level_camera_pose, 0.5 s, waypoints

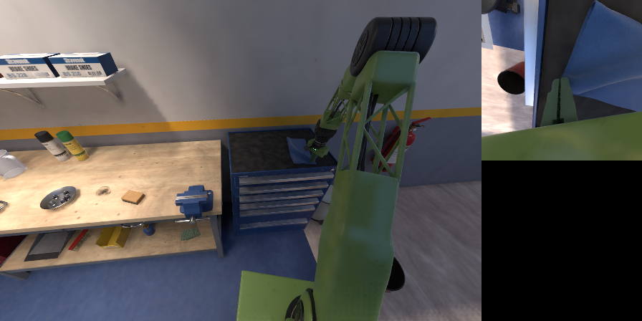R 442 677 737, -1 100 0, -53 0 85, 1. Base. Head 8 42. Camera 1652, 0 67 74, 100 0 0
R611669434499600500447500585001 B500500500 E500500

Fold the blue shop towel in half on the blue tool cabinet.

R609660435500600500435500576000 E501500
